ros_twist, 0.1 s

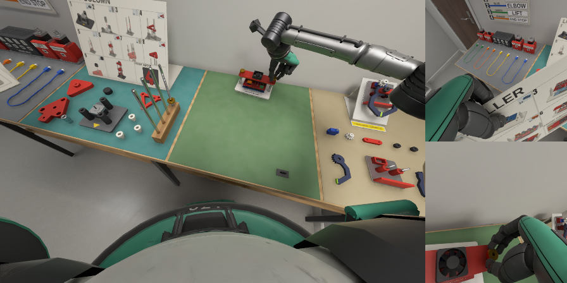R 596 -316 936, 3 -4 -100, 44 -90 5, 14, tips 15 32 124, 23 61 125, 6 61 124, -10 42 57, -22 41 51. L 344 626 1322, 7 -27 -96, -79 -60 11, 0, tips 15 -35 125, 21 -48 125, 5 -47 124, -12 -46 121, -27 -48 109. Base. Head -6 56. Camera 109 -6 1313, 48 -6 -87, -10 -99 1

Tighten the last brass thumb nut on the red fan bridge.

right_twist: {linear: {x: 0.005, y: 0.005, z: 0.001}, angular: {x: -0.01, y: 0.01, z: -0.72}}
right_gripper: {position: 0.000}
right_thumb: {thumb_x: 0.000, thumb_y: 0.000, thumb_z: 0.000}
right_index: {index_x: 0.000, index_y: 0.000, index_z: 0.000}
right_middle: {middle_x: 0.000, middle_y: 0.000, middle_z: 0.000}
right_ring: {ring_x: 0.000, ring_y: 0.000, ring_z: 0.000}
right_little: {little_x: 0.000, little_y: 0.000, little_z: 0.000}
left_twist: {linear: {x: 0.000, y: 0.000, z: 0.000}, angular: {x: 0.00, y: 0.00, z: 0.00}}
left_gripper: {position: 0.000}
left_thumb: {thumb_x: 0.000, thumb_y: 0.000, thumb_z: 0.000}
left_index: {index_x: 0.000, index_y: 0.000, index_z: 0.000}
left_middle: {middle_x: 0.000, middle_y: 0.000, middle_z: 0.000}
left_ring: {ring_x: 0.000, ring_y: 0.000, ring_z: 0.000}
left_little: {little_x: 0.000, little_y: 0.000, little_z: 0.000}
cmd_vel: {linear: {x: 0.000, y: 0.000}, angular: {z: 0.00}}
head: {pan: 0.00, tilt: 0.00}
